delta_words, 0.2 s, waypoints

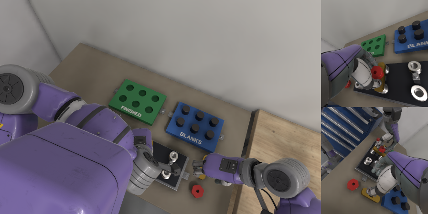R 181 587 95, 0 100 0, -91 0 41, 45, tips 15 17 125, 23 77 125, 6 77 125, -10 40 66. L -11 611 183, 0 100 1, 10 1 -99, 36, tips 14 -20 124, 24 -72 125, 6 -71 124, -10 -43 55. Camera 709, 6 87 48, 100 -7 0

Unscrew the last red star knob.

R right 0 open 1t500500500i500500500m500500500r500500500 L right 1 down 2 near 1 tipaway 0 open 2t501501500i499498500m500498500r500500500
